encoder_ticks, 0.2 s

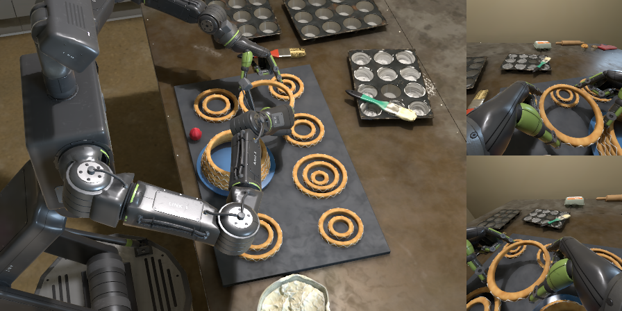R joints 74 25 -86 101 38 -48 104, 531 81 905, 2 67 -75, 100 -1 2, 66, tips 13 -8 124, 14 102 125, 6 44 67, -10 41 60, -22 41 54. L joints 78 66 -89 103 89 -27 47, 534 205 903, 1 -66 -75, -100 0 -1, 67, tips 14 10 124, 16 -101 125, 6 -43 74, -10 -40 66, -21 -39 60. Torso joints 364. Base. Camera 131 -1134 2288, 15 62 -77, 97 -23 0
2895,2338,1074,3192,2482,1503,3232,66,13,-8,124,14,102,125,6,44,67,-10,41,60,-22,41,54,2932,2800,1030,3216,3061,1737,2584,67,14,10,124,16,-101,125,6,-43,74,-10,-40,66,-21,-39,60,364,0,0,2048

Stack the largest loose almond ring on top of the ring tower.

2885,2447,1076,3326,2475,1491,3248,51,15,-4,126,15,96,127,6,44,67,-10,41,60,-21,40,54,2931,2803,1020,3345,2822,1727,2854,51,19,2,126,17,-97,127,6,-44,73,-10,-41,65,-21,-39,59,364,0,0,2048
